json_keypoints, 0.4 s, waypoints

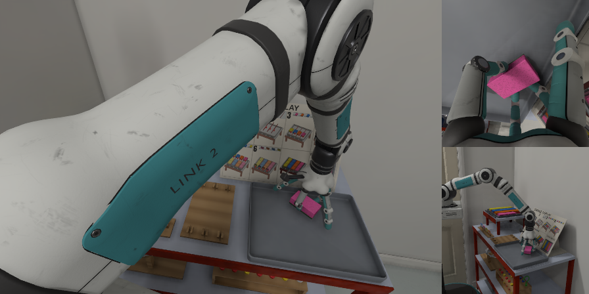R 609 -322 33, -1 -1 -100, 85 -52 0, 52, tips 0 -34 146, 97 -31 142, 20 27 146, -20 28 146, -93 -30 143. Base. Camera 99 -156 596, 76 20 -62, 29 -96 5
{"arm": {"points": [610.4, -320.3, 152.7, 578.7, -302.8, 32.7, 640.0, -340.7, 32.6], "thumb": [0.0, -34.0, 146.0], "index": [96.5, -31.3, 142.1], "middle": [20.0, 27.2, 146.2], "ring": [-20.2, 27.8, 145.8], "little": [-92.9, -30.1, 143.3]}, "base": [0.0, 0.0, 0.000]}

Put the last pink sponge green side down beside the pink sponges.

{"arm": {"points": [610.6, -319.6, 169.7, 585.8, -306.4, 49.8, 633.1, -335.6, 49.7], "thumb": [0.0, -28.8, 144.0], "index": [91.4, -29.9, 144.1], "middle": [17.3, 23.6, 144.6], "ring": [-17.0, 23.6, 144.9], "little": [-89.9, -29.5, 144.9]}, "base": [0.1, 0.1, 0.000]}
